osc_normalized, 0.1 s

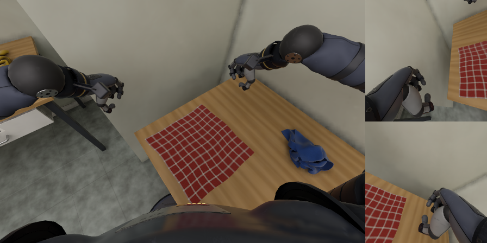R 486 -257 243, 0 0 -100, 96 28 0, 13, tips 17 27 106, 18 67 107, 6 44 74, -10 40 66, -21 39 59. L 452 160 243, 0 0 -100, -92 40 0, 13, tips 17 -27 107, 18 -66 108, 6 -43 74, -10 -40 66, -22 -39 59. Base. Head -8 58. Camera 119 -9 621, 53 -7 -85, -14 -99 0

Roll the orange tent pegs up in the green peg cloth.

[0.000, 0.000, 0.000, 0.000, 0.000, 0.000, 0.73, 0.000, 0.000, 0.000, 0.000, 0.000, 0.000, 0.000, 0.000, 0.000, 0.000, 0.000, 0.000, 0.000, 0.000, 0.000, 0.000, 0.000, 0.000, 0.000, 0.000, 0.000, 0.73, 0.000, 0.000, 0.000, 0.000, 0.000, 0.000, 0.000, 0.000, 0.000, 0.000, 0.000, 0.000, 0.000, 0.000, 0.000, -0.029, 0.000, -0.001, 0.000, 0.000]
